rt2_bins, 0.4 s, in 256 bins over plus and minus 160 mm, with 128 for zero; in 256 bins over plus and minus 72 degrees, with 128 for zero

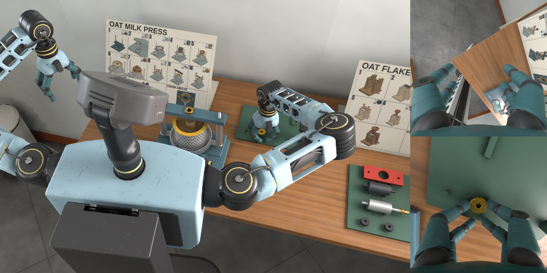R 471 -311 23, 0 0 -100, 25 -97 0, 23, tips 18 -20 131, 19 20 131, -19 13 129, -19 -13 129. L 402 328 270, 0 0 -100, 79 -61 0, 84, tips 18 50 131, 19 -50 131, -19 -50 131, -19 50 131. Base. Camera -347 -228 1083, 59 9 -80, 13 -99 -2

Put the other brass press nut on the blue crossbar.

0 124 137 171 128 128 150 236 128 128 128 128 128 128 128 127 128 128 129 128 128 128 128 128 128 128 64 128 128 128 128 128 128 128 128 128 128 128 128 128 128 128
